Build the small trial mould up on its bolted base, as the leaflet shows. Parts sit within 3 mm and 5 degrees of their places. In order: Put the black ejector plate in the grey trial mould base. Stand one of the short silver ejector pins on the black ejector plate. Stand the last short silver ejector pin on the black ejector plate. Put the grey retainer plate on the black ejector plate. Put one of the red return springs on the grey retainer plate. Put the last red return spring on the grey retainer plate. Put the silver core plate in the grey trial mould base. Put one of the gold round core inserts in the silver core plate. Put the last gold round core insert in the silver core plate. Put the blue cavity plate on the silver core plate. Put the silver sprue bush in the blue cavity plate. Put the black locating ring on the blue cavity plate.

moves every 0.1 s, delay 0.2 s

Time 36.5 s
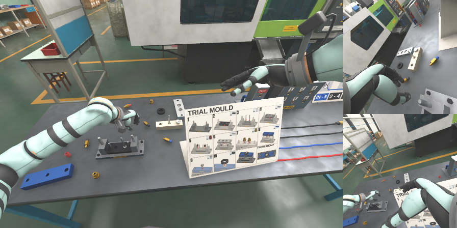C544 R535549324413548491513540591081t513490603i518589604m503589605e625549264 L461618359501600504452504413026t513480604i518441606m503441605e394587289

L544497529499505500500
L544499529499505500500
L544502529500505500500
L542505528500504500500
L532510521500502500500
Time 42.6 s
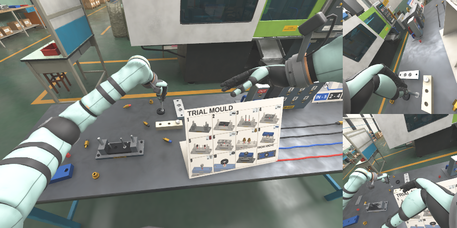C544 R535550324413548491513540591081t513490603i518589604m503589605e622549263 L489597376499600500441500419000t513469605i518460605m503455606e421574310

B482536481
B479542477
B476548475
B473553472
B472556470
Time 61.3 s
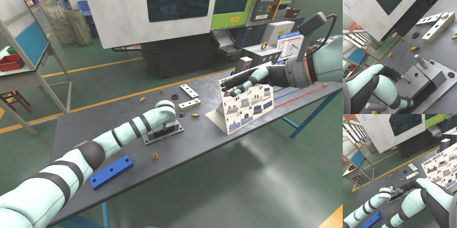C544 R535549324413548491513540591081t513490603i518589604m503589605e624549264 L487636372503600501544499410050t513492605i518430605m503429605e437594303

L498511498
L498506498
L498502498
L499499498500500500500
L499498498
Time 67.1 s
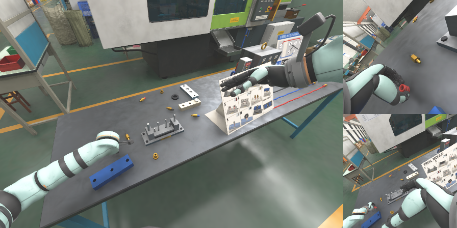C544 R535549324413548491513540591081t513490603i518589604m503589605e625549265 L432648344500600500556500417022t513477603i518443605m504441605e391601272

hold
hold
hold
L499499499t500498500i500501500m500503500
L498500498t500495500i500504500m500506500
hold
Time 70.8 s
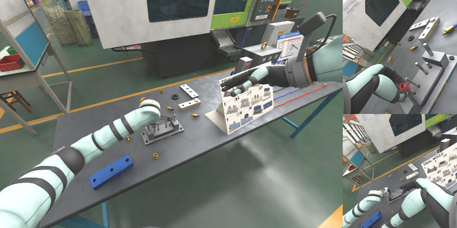C544 R535549324413548491513540591081t513490603i518589604m503589605e624549264 L477630367500600500522500403010t513472604i517447605m503452604e422595300

L499499499
hold
hold
L499498499502500499500
L499499498504500499500
L500503498
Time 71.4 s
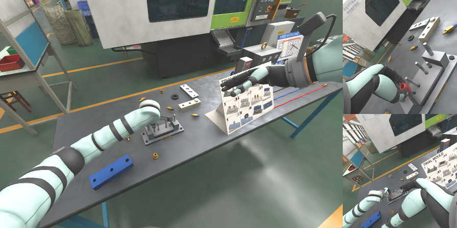C544 R535549324413548491513540591081t513490603i518589604m503589605e625549264 L477630367500600501523501403010t513472604i517447605m503452604e421596300

L500507499e499499500
L499511499
L499512499
L499512499
L499510499t500493498i500508497m500501500
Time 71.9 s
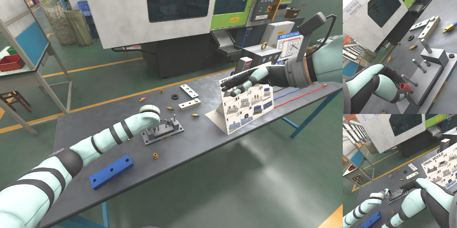C544 R535549324413548491513540591081t513490603i518589604m503589605e625549264 L477635367501600503523503403010t513472604i517447605m503452604e421597299

L500505499
hold
hold
L499499499
hold
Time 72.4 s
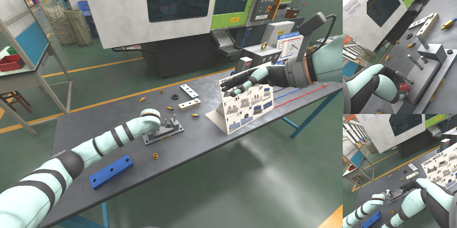C544 R535549324413548491513540591081t513490603i518589604m503589605e625549264 L477638367501600503523503403010t512472604i518448605m503452605e421598298

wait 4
L498499499
Lt502492498i499507498
hold
hold
Lt501496499i500504499
L499498499t499500500i501500500m500501500
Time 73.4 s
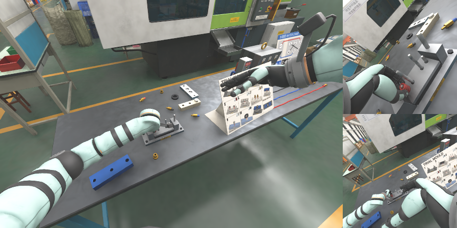C544 R535549324413548491513540591081t513490603i518589604m503589605e624549264 L477638367501600503523503403010t512472604i517448605m503452605e421598298

Lt500501500i500499500m500499500
Lt500502500i500498500m500498500
Lt500502500i500498500m500497500
L499497499t500503500i500497500m500496500
L499489499t500506500i500494500m500488500
L499479499t501505500i500496500m500487500
L500467498t501504500i500497500
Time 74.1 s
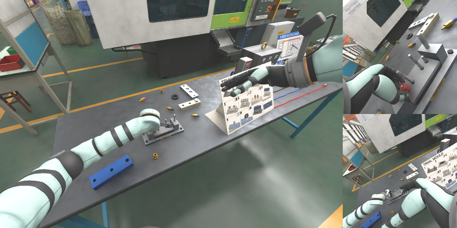C544 R535549324413548491513540591081t513490603i518589604m503589605e625549264 L477638367501600503523503403017t511476604i518444605m503448605e421597298

L500458499m500498500e500487509
L499452499m500502500e501484512
L499451499e503484512
L500460499e504486510
L500470499
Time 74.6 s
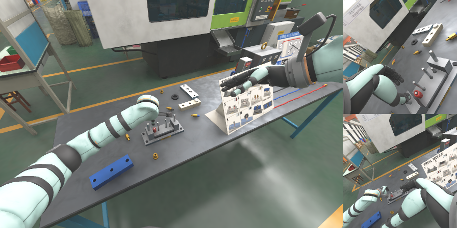C544 R535549324413548491513540591081t513490603i518589604m503589605e625549264 L477617367501600503523503403028t512481604i518440605m503439605e421591303

L499484499
L500494499
L500498499
hold
hold
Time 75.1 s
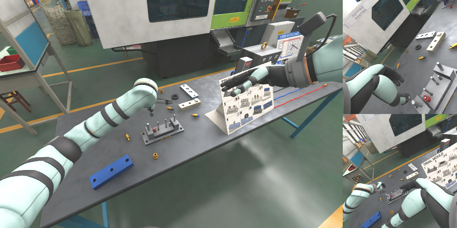C544 R535549324413548491513540591081t513490603i518589604m503589605e625549264 L477607367501600503523503403028t512481604i518440605m503440605e422588305

L501499499500502501500
L505501499498508502500e496489504
L508504498496515503500e490476509
L506506498494520505500e486466511
L499509499492522506500e482457510
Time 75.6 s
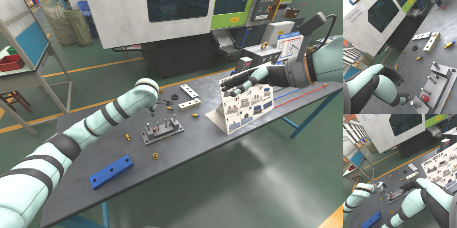C544 R535549324413548492513540591081t513490603i518589604m503589605e625549264 L479608367498600500510500401028t512481604i518440605m503440605e419583307

L487509502491523505500e478449507
L472506506491520503500e475444502
L458499511493515500500e474443496
L446491517496510497500e474446490
L439483520500505494500e475451485
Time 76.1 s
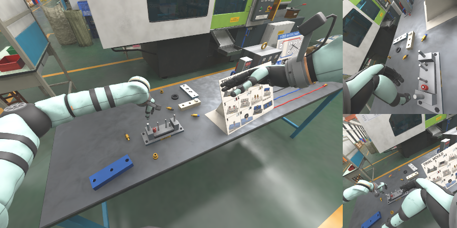C544 R535549324413548491513540591081t513490603i518589604m503589605e625549264 L469613369487599489474486405028t512481604i518440605m503440605e408555309

L439477520504501492500e477459482
L444475518507498492500e481467482
Re499499501 L454478514508497494500e486477485
L469483509506497496500e492486490
L485491503
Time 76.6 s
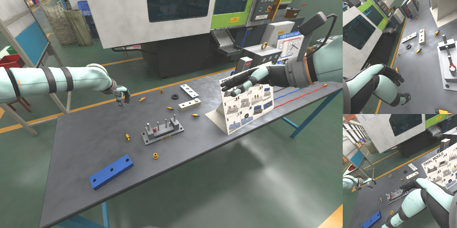C544 R535549324413548491513540591081t513490603i518589604m503589605e625549264 L440603380499600497470497405028t512481604i518440605m503440605e396535299

L496496500501499500500
hold
hold
hold
hold
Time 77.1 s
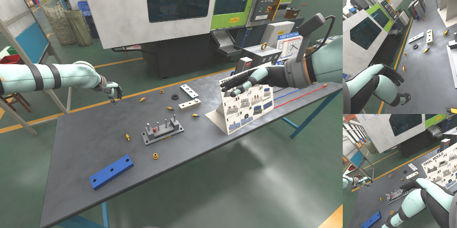C544 R535550324413548491513540591081t513490603i518589604m503589605e625549264 L436601382500600500472500404028t512481604i518440605m503440605e394533298

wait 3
L501498498 B501499500
B504496499
B508492498
B513487498
B517483497
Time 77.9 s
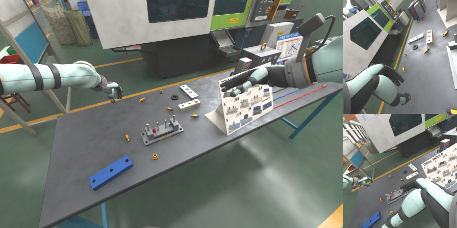C544 R535549324413549492513540591081t513490603i518589604m503589605e626549265 L436600382500600500472500404028t512481604i518440605m503440605e396533299

B521478496
B525474496
L501498499 B529471495
B532467494
B536463494
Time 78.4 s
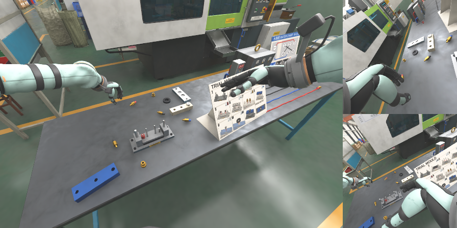C544 R535550324413548492513540591081t513490603i518589604m503589605e625549265 L436601382500600500472500404028t512481604i518440605m503440605e395533299

B539461493
B541458492
B543455492
B546453492
B548452492
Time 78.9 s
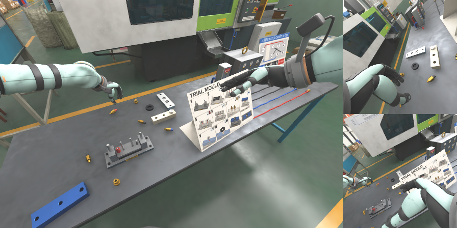C544 R535550324413548491513540591081t513490603i518589604m503589605e625549264 L436601382500600500472500404028t512481604i518440605m503440605e395533298

B548450492
B549449491
B550448491
B551448491
B551449491
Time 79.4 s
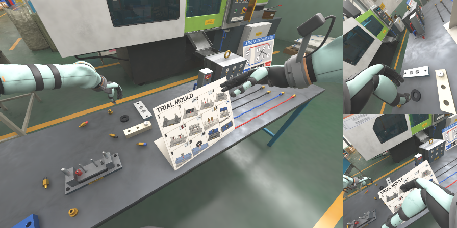C544 R535550324413548491513540591081t513490603i518589604m503589605e625549264 L436601381500600500472500404028t512481604i518440605m503440605e395533298

B549449491
B548450491
B548451492
B546453492
B543455492
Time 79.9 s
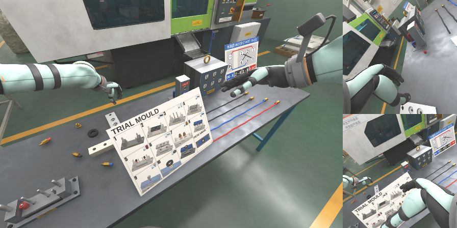C544 R535550324413548491513540591081t513490603i518589604m503589605e625549264 L436601381500600500472500404028t512481604i518440605m503440605e394533298

B541458492
B539461493
B535464494
B532467494
B529471495
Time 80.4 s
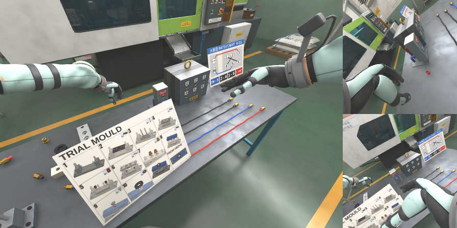C544 R535550324413548491513540591081t513490603i518589604m503589605e624549263 L436601381500600500472500404028t512481604i518440605m503440605e394533297

B525475496
B521478496
B517482497
B512487498
B508492499
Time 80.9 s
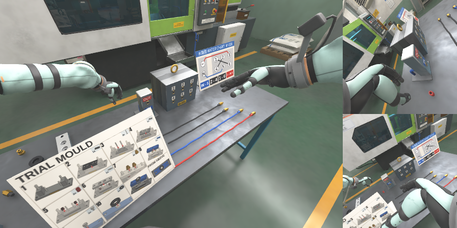C544 R535550324413548491513540591081t513490603i518589604m503589605e624549263 L436601381500600500472500404028t512481604i518440605m503440605e393533297

B504496499
hold
hold
hold
hold
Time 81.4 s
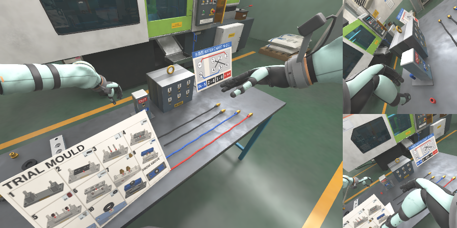C544 R535549324413548492513540591081t513490603i518589604m503589605e625549264 L436600381500600500472500404028t512481604i518440605m503440605e394533298

hold
hold
hold
hold
L500513498
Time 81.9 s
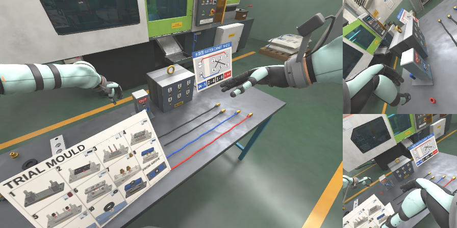C544 R535550324413548491513540591081t513490603i518589604m503589605e625549264 L436601381500600500472500404028t512481604i518440605m503440605e394533298

L500529498
L500539499
L500546499
L500549498500501500500
L499547498e510527510
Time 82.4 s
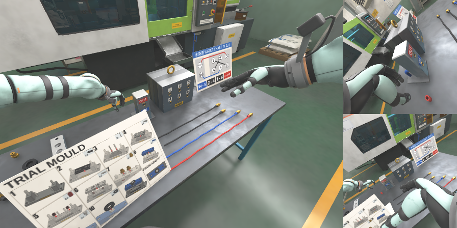C544 R535550324413548492513540591081t513490603i518589604m503589605e625549264 L436618381500600500472500404028t512481604i518440605m503440605e396541301

L499538498e510521508
L500527498
L501514498501500500500
L500504498
L500499499
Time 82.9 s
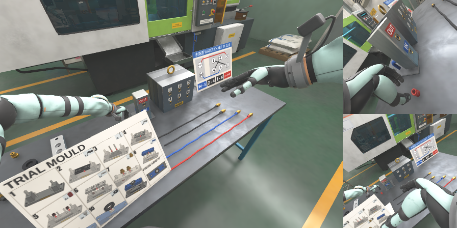C544 R535550324413548491513540591081t513490603i518589604m503589605e625549264 L436636381500600499471500404028t512481604i518440605m503440605e400551304

hold
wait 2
L501511498
L502522498
L501524499
L500520499
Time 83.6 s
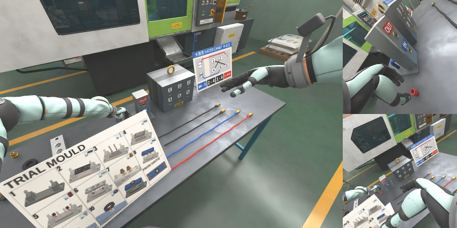C544 R535550324413548492513540591081t513490603i518589604m503589605e625549264 L436640381500600500471500404028t512481604i518440605m503440605e401555305

L500510499
L500502499
hold
hold
hold
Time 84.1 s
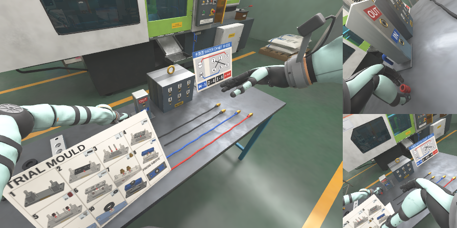C544 R535550324413548491513540591081t513490603i518589604m503589605e625549264 L436648381500600500471500404028t512481604i518440605m503440605e403560306

L500499498t500498500i500502500m500502500
L500500497t500496500i500504500m500507500
Lm500504500
Lt500497500i500504500m500504500
Lt500497500i500504500m500504500
Lt500497500i500504500
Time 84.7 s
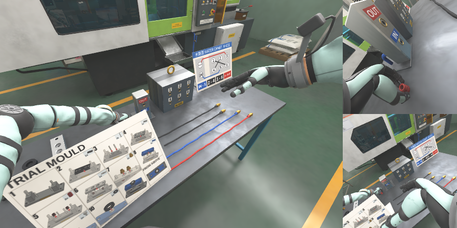C544 R535550324413548491513540591081t513490603i518589604m503589605e625549264 L436648381500600500471500404020t513477604i518444605m503445605e403560306

Lt500497500i500503500
Lt500497500i500502500
hold
Lt501494498i500504498m500502499
L501497499t500497499i500502499m500501500
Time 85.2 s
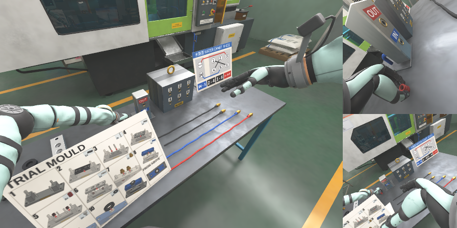C544 R535550324413548491513540591081t513490603i518589604m503589605e625549264 L436648381500600500471500404014t513474604i518448605m503448605e403560306

L501490499t500497499i500503499m500502500
L500481498t500496499i499504499
L500468498t501495499i499505499m500502499
L501459498t501494499m500502499e493474497
L501453498t501493498i500505499e493470495
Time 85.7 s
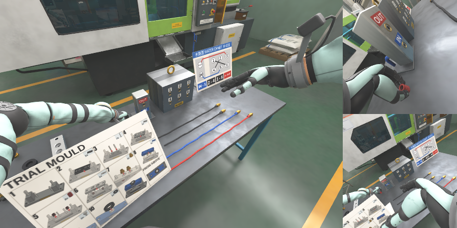C544 R535550324413548491513540591081t513490603i518589604m503589605e625549264 L436640381500600500471500404012t512474604i518449605m503449605e400555305

L500453498t501492498e493473494
L500460498t501491497i500506498m500503499
L501471498
L501484499t501493498
L500494499t500495499i499505499m501502500
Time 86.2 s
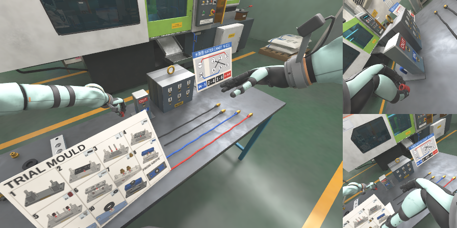C544 R535550324413548491513540591081t513490603i518589604m503589605e625549264 L436619381500600500471500404010t513473604i518449605m503450605e396542301

hold
hold
Li500504499m500502499
Li500503499 B500501505
Lt501495499 B500503515
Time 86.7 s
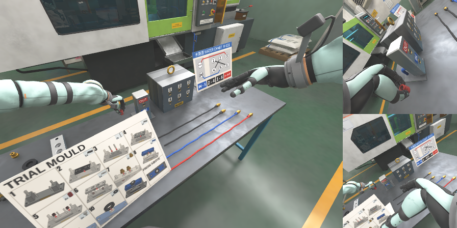C544 R535550324413548491513540591081t513490603i518589604m503589605e625549264 L436618381500600500471500404011t512474604i518450605m504450605e396541301

Lm500501499 B499505526
Lt501496499i500502499 B499507536
B499509545
Lt501495499i500503499 B498511554
Lt501494499i500504499 B497513561
